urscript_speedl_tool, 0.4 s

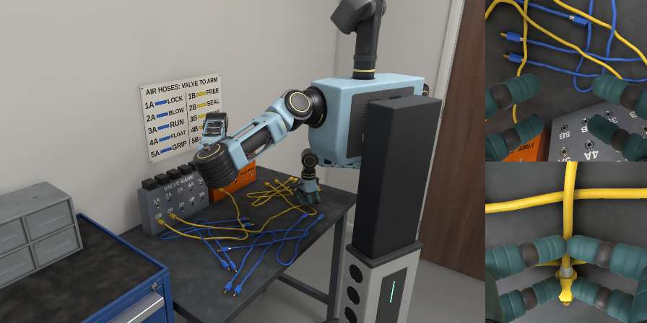R 259 729 1296, 0 100 0, -47 0 88, 0, tips 19 -7 110, 19 8 110, -19 11 109, -19 -11 109. L -91 519 1096, 0 100 0, -89 0 -45, 34, tips 19 25 110, 19 -25 109, -19 -25 109, -19 25 110. Base. Camera 1549, -1 37 93, 100 2 0

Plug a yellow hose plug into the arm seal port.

speedl(in_tool([0.000, 0.001, -0.082, 0.00, 0.00, 0.00]), a=5) # right
rq_move(255) # right
set_thumb([0.000, 0.004, -0.004]) # right
set_index([0.000, -0.007, -0.007]) # right
set_middle([0.000, -0.008, -0.007]) # right
set_ring([0.000, 0.005, -0.005]) # right
speedl(in_tool([0.000, 0.000, 0.000, 0.00, 0.00, 0.00]), a=5) # left
rq_move(176) # left
set_thumb([0.000, 0.000, 0.000]) # left
set_index([0.000, 0.000, 0.000]) # left
set_middle([0.000, 0.000, 0.000]) # left
set_ring([0.000, 0.000, 0.000]) # left
set_base([0.000, 0.000, 0.000])
